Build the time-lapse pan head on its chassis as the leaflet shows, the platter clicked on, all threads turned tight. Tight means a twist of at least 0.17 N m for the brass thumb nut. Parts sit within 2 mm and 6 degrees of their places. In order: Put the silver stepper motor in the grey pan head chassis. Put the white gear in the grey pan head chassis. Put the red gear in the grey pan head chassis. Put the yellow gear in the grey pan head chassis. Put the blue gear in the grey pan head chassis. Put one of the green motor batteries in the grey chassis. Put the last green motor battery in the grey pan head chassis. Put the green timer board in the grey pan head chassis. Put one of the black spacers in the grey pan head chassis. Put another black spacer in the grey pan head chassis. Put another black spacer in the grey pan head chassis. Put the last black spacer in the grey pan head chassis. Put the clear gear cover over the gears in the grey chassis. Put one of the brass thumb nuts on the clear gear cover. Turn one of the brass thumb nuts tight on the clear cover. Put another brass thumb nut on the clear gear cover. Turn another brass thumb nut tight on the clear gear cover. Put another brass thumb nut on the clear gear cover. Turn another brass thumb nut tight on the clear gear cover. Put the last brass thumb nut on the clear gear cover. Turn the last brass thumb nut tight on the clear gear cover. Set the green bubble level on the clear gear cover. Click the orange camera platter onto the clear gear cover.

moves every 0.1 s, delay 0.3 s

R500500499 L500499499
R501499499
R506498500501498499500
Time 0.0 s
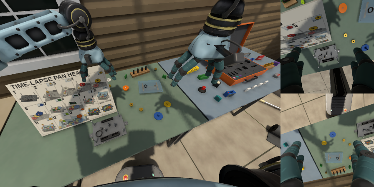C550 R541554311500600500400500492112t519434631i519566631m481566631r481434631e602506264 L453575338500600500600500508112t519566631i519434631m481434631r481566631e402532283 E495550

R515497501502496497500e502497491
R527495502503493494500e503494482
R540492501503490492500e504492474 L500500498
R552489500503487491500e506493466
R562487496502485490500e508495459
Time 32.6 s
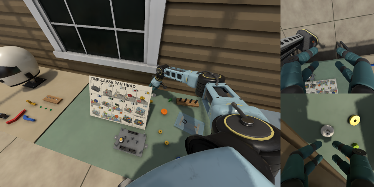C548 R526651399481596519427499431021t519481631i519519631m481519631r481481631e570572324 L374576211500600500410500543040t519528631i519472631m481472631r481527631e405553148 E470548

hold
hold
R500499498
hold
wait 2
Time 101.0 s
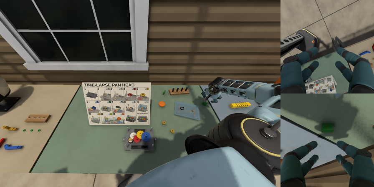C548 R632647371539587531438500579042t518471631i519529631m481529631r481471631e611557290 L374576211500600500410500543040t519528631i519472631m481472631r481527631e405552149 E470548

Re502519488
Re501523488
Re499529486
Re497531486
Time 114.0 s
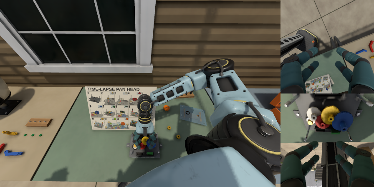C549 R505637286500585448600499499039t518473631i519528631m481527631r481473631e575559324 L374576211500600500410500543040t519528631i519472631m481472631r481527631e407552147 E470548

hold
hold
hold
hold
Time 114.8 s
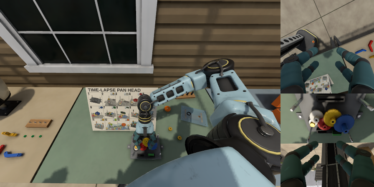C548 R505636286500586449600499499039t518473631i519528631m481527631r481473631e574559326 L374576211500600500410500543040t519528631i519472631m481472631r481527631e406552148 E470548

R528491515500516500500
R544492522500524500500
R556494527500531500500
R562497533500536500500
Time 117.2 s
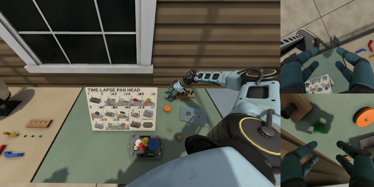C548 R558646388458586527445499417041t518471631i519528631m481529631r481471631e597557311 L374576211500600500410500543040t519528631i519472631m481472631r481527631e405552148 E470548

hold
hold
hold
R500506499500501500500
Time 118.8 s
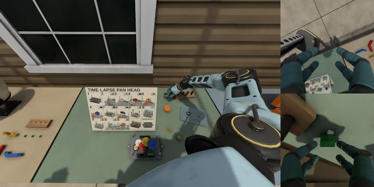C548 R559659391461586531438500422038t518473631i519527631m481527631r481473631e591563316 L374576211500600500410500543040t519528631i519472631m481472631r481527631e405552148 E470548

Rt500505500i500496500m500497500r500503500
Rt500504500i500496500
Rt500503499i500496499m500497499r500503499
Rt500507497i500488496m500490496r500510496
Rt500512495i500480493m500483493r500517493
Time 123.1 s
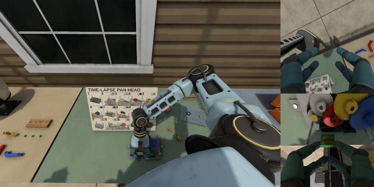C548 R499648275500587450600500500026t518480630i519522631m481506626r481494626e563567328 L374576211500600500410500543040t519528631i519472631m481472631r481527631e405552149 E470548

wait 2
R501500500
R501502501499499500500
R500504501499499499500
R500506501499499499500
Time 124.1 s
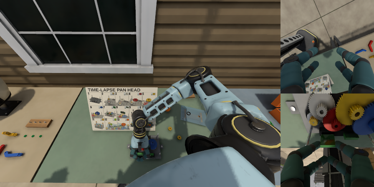C548 R499651276501586449600499500026t518480630i519522631m481506626r481494626e561569328 L374576211500600500410500543040t519528631i519472631m481472631r481527631e405552149 E470548

R501509500t500511497i500476491
hold
hold
hold
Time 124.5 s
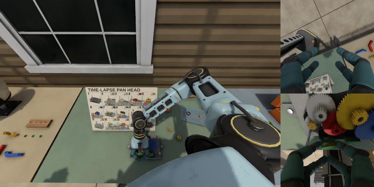C548 R499654276501586449600499501027t518482629i519525631m481506626r481494626e560570328 L374576211500600500410500543040t519528631i519472631m481472631r481527631e405552149 E470548

hold
R500501500t501509498
R500498500
R500494500
R500490499
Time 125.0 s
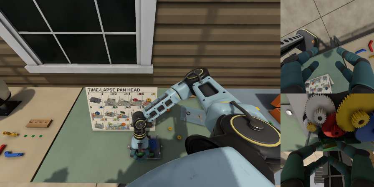C548 R499654276501586450600499500027t518482630i519525631m481506626r481494626e561570328 L374576211500600500410500543040t519528631i519472631m481472631r481527631e405552149 E470548

R500489499i499477492m500496499r500504499e499492502
R501490499t500511497i499480493m500498500r500502500
R501494499t500510497i499483494m500499500r500501500
Rt500509497i499485495m500501500r500499500
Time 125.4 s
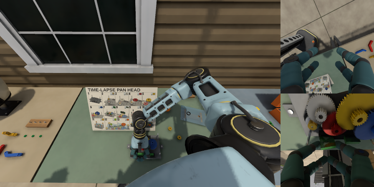C548 R499652276501586449600499500027t519479631i519522631m481506626r481494626e562569328 L374576211500600500410500543040t519528631i519472631m481472631r481527631e405552149 E470548

Rt500507498i499487496m500503501r500497501
Rt500506498i499489496m500504501r500496501
Rt500507498
Rt500509498i500486496m500499500r500501500
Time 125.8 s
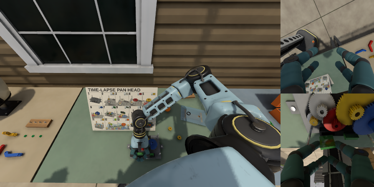C548 R499650276501586449600499501027t519479631i519522631m481507627r481493627e561568329 L374576211500600500410500543040t519528631i519472631m481472631r481527631e405552149 E470548

Rt500513496i500482494m500494498r500506498
Rt500515495i500479492m500491496r500509496
R502500500
Rt500512497i500481494m500497499r500503499
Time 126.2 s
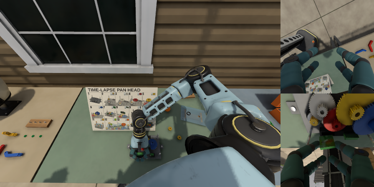C548 R499650276501586449600499501028t519478631i519522630m481510628r481491627e561568329 L374576211500600500410500543040t519528631i519472631m481472631r481527631e405552149 E470548

Rt500511497i500483495m500499500r500501500
Rt500510497i500484495m500501500r500500501
Rt500509497i500486495m500501500r500499500
Rt500508498i500488496m500503501r500497501
Rt500507498i500489497m500503501r500496501
R501501500500500499500r500497501
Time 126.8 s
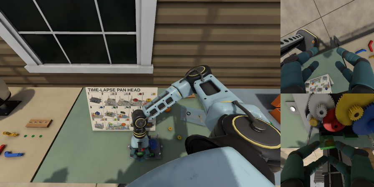C548 R499650276501586449600499501027t519478631i519522630m481508627r481492627e562568329 L374576211500600500410500543040t519528631i519472631m481472631r481527631e405552149 E470548

R501501500499501496500t500508497i500487496m500501500r500499500
R500502500498502493500t500510497i500485495m500497499r500503499
R499503500498503491500t500512496i500483494m500495498r500505498
R499505500498503491500t500514496i500479493m500492497r500508497
R500506500i500479492r500507497
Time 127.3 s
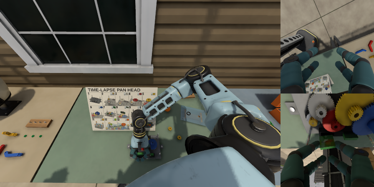C548 R499651276503586449600496500028t519478631i519522630m481510628r481490628e560568329 L374576211500600500410500543040t519528631i519472631m481472631r481527631e405552149 E470548

R501507500499501496500t500513496i500480493m500496498r500504498
R501509500t500511496i500482494m500499499r500502499
R501510499t500510497i500485495m500501500r500499500
R501510500t500509498i500486496m500502501
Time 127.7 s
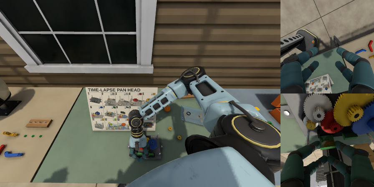C548 R499652276509584446599487497027t519479631i519522630m481506626r481494627e556570329 L374576211500600500410500543040t519528631i519472631m481472631r481527631e406552149 E470548

R501507500
Rt500510497i500484495m500499500
Rt500509498i500485495m500499500
Rt500507498i500486496m500501500r500499501
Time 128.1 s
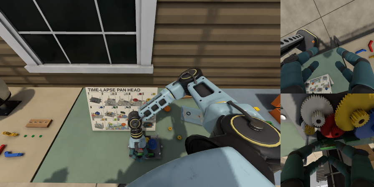C548 R499656276510584446599486497027t518479631i519522631m481508627r481493627e555571329 L374576211500600500410500543040t519528631i519472631m481472631r481527631e405552149 E470548

Rr500498501
R502502499500500500500t501506499i500487496m500502501
hold
Rt501507498i500485495m500500501
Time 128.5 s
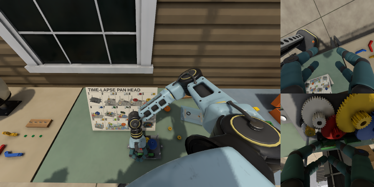C548 R499656276510584446599486497027t518480631i519523631m481508627r481492627e555571329 L374576211500600500410500543040t519528631i519472631m481472631r481527631e405552149 E470548

Rt501505499i500489497m500499500r500501500
Rt500502499i500496499m500499499r500501500
Rt500499500i500501500m500501500r500499500
Rt500496500i500503500m500504500r500496500
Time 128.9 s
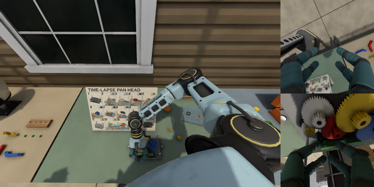C548 R499656276510584447599487497028t518480631i519523631m481509628r481491628e555571329 L374576211500600500410500543040t519528631i519472631m481472631r481527631e405552149 E470548

Rt500494501i500504500m500506501r500494501
Rt501491501i500506500m500513502r500487502
Rt501490501m500513503r500487503
Rt501491500i500501500m500511502r500488502
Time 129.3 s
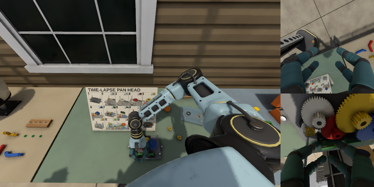C548 R499656276510584447599487497033t518479630i519528631m481513628r481487628e555571329 L374576211500600500410500543040t519528631i519472631m481472631r481527631e405552149 E470548

Ri500497500m500507501
Rm500504501r500496501
hold
Rt500499501r500498501
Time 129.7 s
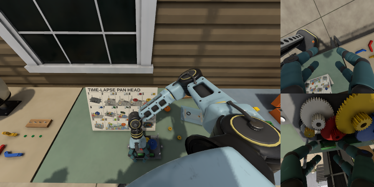C548 R499656276510584446599486497044t519470631i519530631m481524630r481476630e555571328 L374576211500600500410500543040t519528631i519472631m481472631r481527631e405552148 E470548

Rm500501500
Rt500500501
hold
R501498499t500501500
R501493499
R501484499t499501500
R501472499t499501500
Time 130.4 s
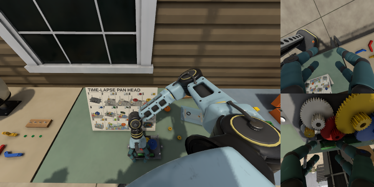C548 R499656276510584446599486497041t519470631i519528631m481527631r481473631e555571328 L374576211500600500410500543040t519528631i519472631m481472631r481527631e406552148 E470548

R500464500
R501459499
R501462499
R501469500t500501500
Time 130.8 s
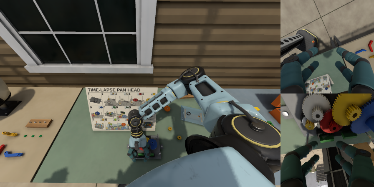C548 R499647276510584447599487497040t518472631i519528631m481527631r481473631e557568329 L374576211500600500410500543040t519528631i519472631m481472631r481527631e405552148 E470548

R501479500
hold
hold
hold
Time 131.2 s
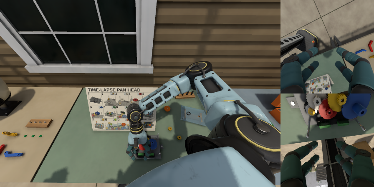C548 R499638276510584447599487497039t518472631i519528631m481527631r481473631e560563330 L374576211500600500410500543040t519528631i519472631m481472631r481527631e405552149 E470548

hold
B501501501
B505506510
B512515527
B519525544
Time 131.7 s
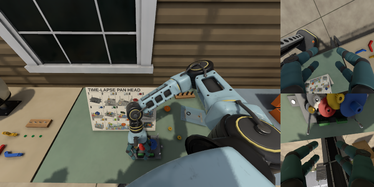C548 R499636276510584446599486497039t518473631i519528631m481527631r481473631e560563330 L374576211500600500410500543040t519528631i519472631m481472631r481527631e405552149 E470548

B523532555
B525535560
B524533557
B520527546
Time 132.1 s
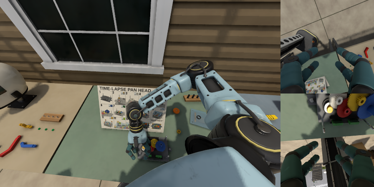C548 R498637276510584446599487497039t518473631i519528631m481527631r481473631e558563329 L373576211499600500410499543040t519528631i519472631m481472631r481527631e404552148 E470548

B513517530
B505506513
hold
hold
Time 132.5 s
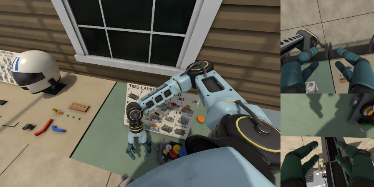C548 R500636276511584447599486497039t518473631i519528631m481527631r481473631e564562329 L375577211500600501410500543040t519528631i519472631m481472631r481527631e408552149 E470548

hold
hold
hold
hold
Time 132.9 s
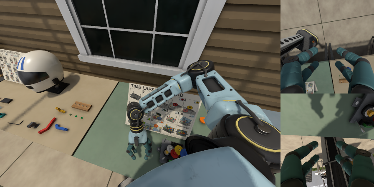C548 R498637276510584446599486497039t518473631i519528631m481527631r481473631e559563330 L374576211500600500410500543040t519528631i519472631m481472631r481527631e404552148 E470548

hold
hold
hold
hold
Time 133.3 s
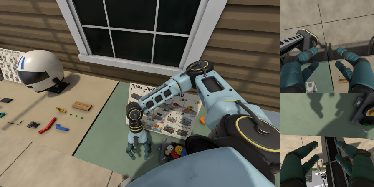C548 R499636276510584446599486497039t518473631i519528631m481527631r481473631e561563330 L374576211500600500410500543040t519528631i519472631m481472631r481527631e406552149 E470548

R501499500
R502495501500499500500
R504490504500498500500t500506500i500495500m500495500r500506500
R508481512500494501500
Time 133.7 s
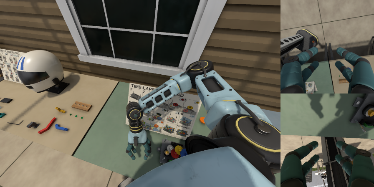C548 R499636276510584446599486497039t518473631i519528631m481527631r481473631e560563330 L374576211500600500410500543040t519528631i519472631m481472631r481527631e405552149 E470548

R512473521500491501500t500506500i500495500m500495500r500506500
R518463532501486502500t500504500i500495500m500496500r500504500
R522457540501482502500t500504499i500494499m500494499r500506499
R526452547501478502500t500501500i500497500m500498500r500502500
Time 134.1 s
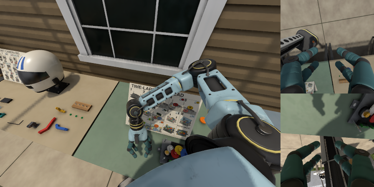C548 R501630281513584448599487504028t518479631i519523631m481522631r481478631e563560330 L374576211500600500410500543040t519528631i519472631m481472631r481527631e405552149 E470548

R528450551500476502500i500499500
R529449553500475502500r500499500
R529449553500475502500
R529450554500475501500e511480494
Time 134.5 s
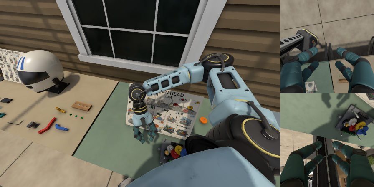C548 R510614297522586453596490527022t518481631i519519631m481519631r481481631e571552327 L374576211500600500410500543040t519528631i519472631m481472631r481527631e405552149 E470548

R529450555500475501500
R529452555500475501500
R530455556500475502500e506478494
R531464558500475502500e504472493
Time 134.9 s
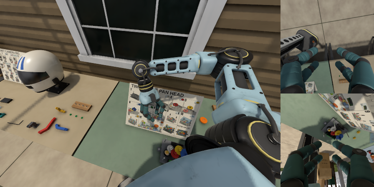C548 R519597315532587461585493553023t518480631i519519631m481520631r481481631e577546325 L374576211500600500410500543040t519528631i519472631m481472631r481527631e405552148 E470548

R532474561500476502500e501467492
R533488563500476502500e499477495
R534501565500476501500e497490499
R534515565500475501500e497501502
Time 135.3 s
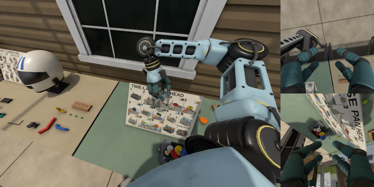C548 R528587332537588469569496572023t518480631i519519631m481520631r481481631e579538322 L374576211500600500410500543040t519528631i519472631m481472631r481527631e405552148 E470548

R533524565500475501500e495506504
R533531564500476502500
R532534562500476502500
R529537556501478502500
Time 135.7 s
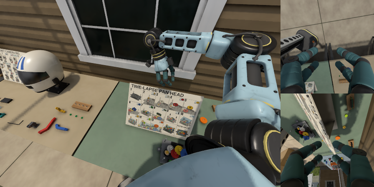C548 R539590354542588479548498588023t518480631i519519631m481520631r481481631e578537322 L374576211500600500410500543040t519528631i519472631m481472631r481527631e405552148 E470548

R525539548501481501500
R519542536501485501500
R513545525501489500500
R508547514
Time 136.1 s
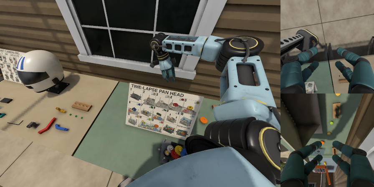C548 R548602374544589488525501597023t518480631i519519631m481520631r481481631e575541325 L374576211500600500410500543040t519528631i519472631m481472631r481527631e405552148 E470548

R504549506
R502550502
R501551500
R501550499
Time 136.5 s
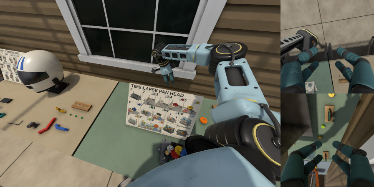C548 R551617380545589491516501599023t518480631i519519631m481520631r481481631e571546327 L374576211500600500410500543040t519528631i519472631m481472631r481527631e405552148 E470548

R501549499
R501544499
R501538499
R500529499
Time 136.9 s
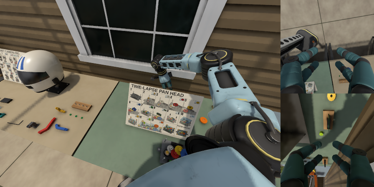C548 R551634381546589492516501599023t518480631i519519631m481520631r481481631e567553328 L374576211500600500410500543040t519528631i519472631m481472631r481527631e405552148 E470548

R501520499
hold
hold
R500501499
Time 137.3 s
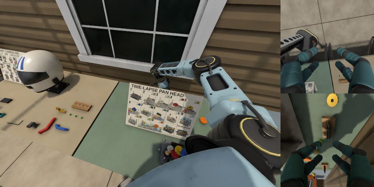C548 R551645380545589492516501599023t518480631i519519631m481520631r481481631e564559329 L374576211500600500410500543040t519528631i519472631m481472631r481527631e406552148 E470548

hold
hold
hold
hold
R502506500500501500500
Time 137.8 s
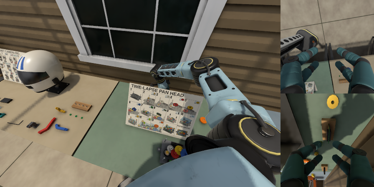C548 R551646381545589493516500599023t518480631i519519631m481520631r481481631e564559329 L374576211500600500410500543040t519528631i519472631m481472631r481527631e405552148 E470548

R502514502501502501500
R502523502501503501500
R501529502
R501526501500501500500
R500519500
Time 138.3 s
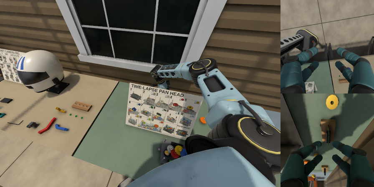C548 R552650381544589492518500598023t518480631i519519631m481520631r481481631e562562329 L374576211500600500410500543040t519528631i519472631m481472631r481527631e405552148 E470548

R500510500
hold
hold
R501500499t501506500i500495500m500495500r500505500
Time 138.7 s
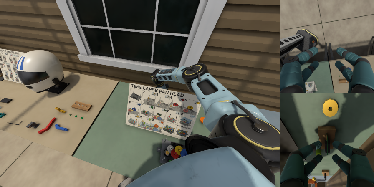C548 R552657381545589491519500598023t518480631i519519631m481520631r481481631e558567329 L374576211500600500410500543040t519528631i519472631m481472631r481527631e406552148 E470548

hold
Rt500506500r500505500
Rt500506500i500495500m500495500r500505500
Rt500506500i500495500m500495500r500505500
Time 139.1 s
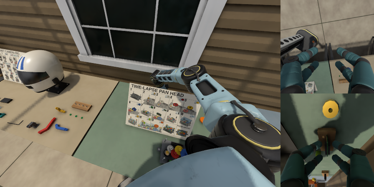C548 R552658382544589491519500598016t519484631i519516631m481517631r481483631e557567329 L374576211500600500410500543040t519528631i519472631m481472631r481527631e405552148 E470548

Rt500504500r500505500
Rt500500499i500501500m500495500r500505500
Ri500500499m500495500r500505500
Rr500505500
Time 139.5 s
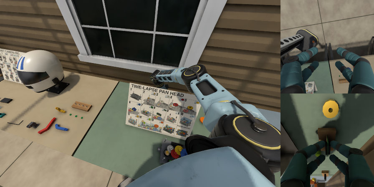C548 R552658382544589492519500598009t519489632i519514632m481511631r481489631e557567329 L374576211500600500410500543040t519528631i519472631m481472631r481527631e406552148 E470548

Rm500495500r500504500
Rt500504499i500494498m500496498r500504498
Rt500509496i500487495m500489494r500511494
Rt500513494i500480492m500483490r500517490
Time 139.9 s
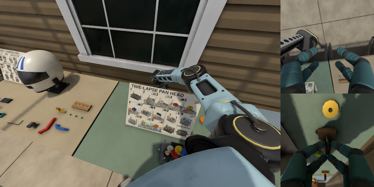C548 R552658382544589491519500598011t519488631i519515631m481508631r481493631e557567329 L374576211500600500410500543040t519528631i519472631m481472631r481527631e405552148 E470548

Ri500481491r500517490
hold
hold
R500495499
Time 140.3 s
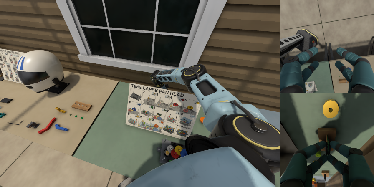C548 R552658382544589491519500598006t519490630i519513631m481506630r481495630e557567329 L374576211500600500410500543040t519528631i519472631m481472631r481527631e405552148 E470548

R500490499
R501480499
R501472499
R501465499
R501463499
